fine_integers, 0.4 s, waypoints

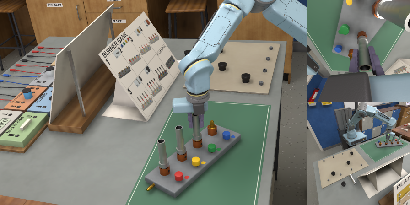R 527 265 111, 0 0 -100, 97 25 0, 21. Base. Camera 261 1320 860, 31 -80 -52, -95 -30 -11
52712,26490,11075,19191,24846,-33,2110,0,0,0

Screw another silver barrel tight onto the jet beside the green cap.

52681,26790,11071,22846,21539,-31,1224,-2,-3,0
